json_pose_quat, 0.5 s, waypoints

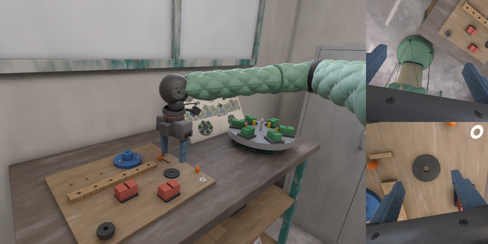R 558 -445 83, 0 -1 -100, -97 24 0, 68. L 639 -23 531, 0 0 -100, 0 -100 0, 110. Camera 272 71 401, 42 -84 -33, -89 -46 4
{"right": {"position": [0.558, -0.445, 0.083], "rotation": [0.003, 0.617, -0.787, 0.002], "gripper": 0.068}, "left": {"position": [0.639, -0.023, 0.531], "rotation": [0.001, -1.000, 0.000, 0.001], "gripper": 0.110}}

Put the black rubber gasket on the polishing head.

{"right": {"position": [0.561, -0.445, 0.023], "rotation": [0.000, 0.649, -0.761, -0.003]}, "left": {"position": [0.638, -0.024, 0.531]}}
